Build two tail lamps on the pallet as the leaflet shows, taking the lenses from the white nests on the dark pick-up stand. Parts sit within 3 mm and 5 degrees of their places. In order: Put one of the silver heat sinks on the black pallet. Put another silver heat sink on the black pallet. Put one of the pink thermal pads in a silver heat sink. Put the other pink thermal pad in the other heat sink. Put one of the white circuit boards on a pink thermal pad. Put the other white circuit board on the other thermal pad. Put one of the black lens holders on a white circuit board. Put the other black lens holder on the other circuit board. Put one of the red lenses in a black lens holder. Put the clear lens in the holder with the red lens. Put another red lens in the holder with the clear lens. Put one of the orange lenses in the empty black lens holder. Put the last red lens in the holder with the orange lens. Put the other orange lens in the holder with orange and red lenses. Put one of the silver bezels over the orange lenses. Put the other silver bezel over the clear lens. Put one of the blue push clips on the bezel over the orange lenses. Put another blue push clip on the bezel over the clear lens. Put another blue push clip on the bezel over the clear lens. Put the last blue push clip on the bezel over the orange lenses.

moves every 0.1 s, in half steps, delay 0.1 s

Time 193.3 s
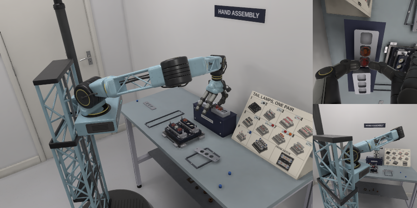C526 R568689608498600499415498447018t500477658i530623658m500518660r470623659e507592514

Ri500492506r500493506
R500498500i500493505r500493505
R500494500i500494504r500496503
R500490500i500496503m500497499r500497502e498498498
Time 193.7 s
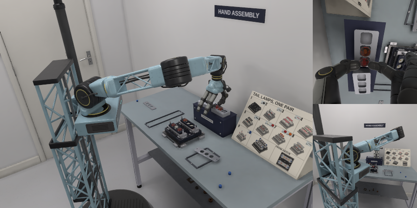C526 R568689608498600499415498447018t500477658i530615665m500518660r470615665e507592514

R498480500r500497502e498496498
R498470500e496488500
R500470500e494486500
R500476500e496490500
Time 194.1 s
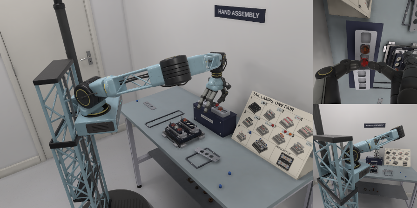C526 R568684608499600499415498447018t500477658i530611667m500518660r470611668e507590513

R500486500
hold
hold
hold
R490500497
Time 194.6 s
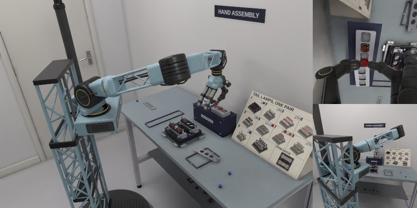C526 R568682608498600499415498447018t500477658i530611668m500518660r470611668e506589513

R478500497
R458502492
R441506489e479486473
R421514486500502502500e476490465
